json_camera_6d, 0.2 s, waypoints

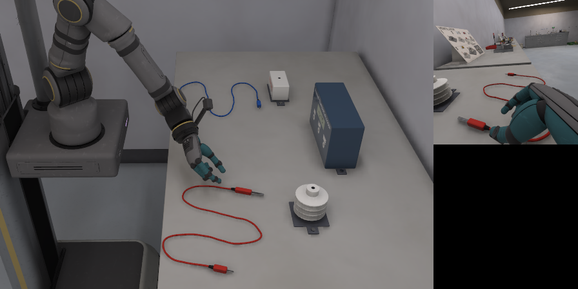R 6 70 1165, 73 64 24, -25 57 -78, 15, tips 13 20 105, 13 59 105, 5 37 62. Base. Camera 791, 1 -80 -59
{"arm": {"position": [0.006, 0.070, 1.165], "rotation": [0.633, -0.513, -0.580, -0.249, 0.575, -0.780], "gripper": 0.015, "thumb": [0.013, 0.020, 0.105], "index": [0.013, 0.059, 0.105], "middle": [0.005, 0.037, 0.062]}, "base": [0.000, 0.000, 0.000]}

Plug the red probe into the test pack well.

{"arm": {"position": [0.006, 0.070, 1.165], "rotation": [0.634, -0.513, -0.579, -0.247, 0.574, -0.780], "gripper": 0.015, "thumb": [0.013, 0.020, 0.105], "index": [0.012, 0.059, 0.105], "middle": [0.005, 0.036, 0.062]}, "base": [0.000, 0.001, 0.000]}
